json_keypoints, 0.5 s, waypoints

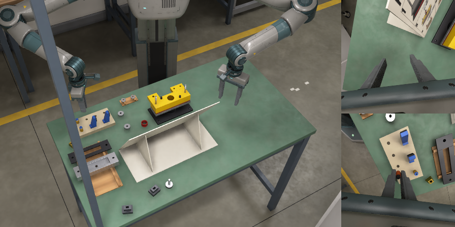R 421 -377 106, 0 0 -100, 99 -13 0, 14. L 490 284 187, 0 0 -100, -61 -79 0, 68. Base. Camera 1651 -117 1506, -64 8 -77, 10 100 2
{"right": {"points": [421.6, -376.3, 226.1, 404.6, -374.4, 106.1, 438.2, -378.7, 106.0]}, "left": {"points": [489.2, 283.9, 307.2, 463.0, 248.9, 187.1, 516.5, 318.6, 187.3]}, "base": [0.0, 0.0, 0.000]}

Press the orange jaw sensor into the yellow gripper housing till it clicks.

{"right": {"points": [390.0, -188.6, 260.6, 380.8, -184.8, 140.6, 399.0, -193.0, 140.6]}, "left": {"points": [489.3, 284.5, 307.0, 463.1, 249.4, 186.9, 516.7, 319.2, 187.1]}}
